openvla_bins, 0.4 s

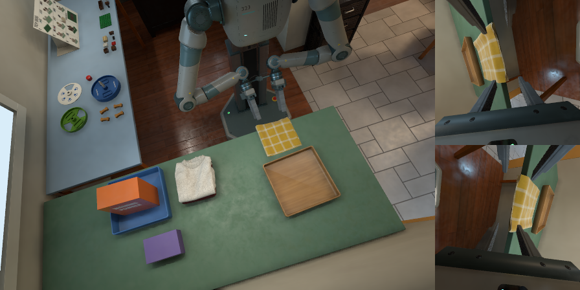R 227 -160 1368, 38 89 24, 10 22 -97, 52. L 369 -206 1362, 25 94 24, 1 -25 97, 62. Base. Camera 1244, -16 -37 -91

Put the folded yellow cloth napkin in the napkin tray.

139 147 128 127 128 128 139 133 149 130 130 127 128 147 128 128 128
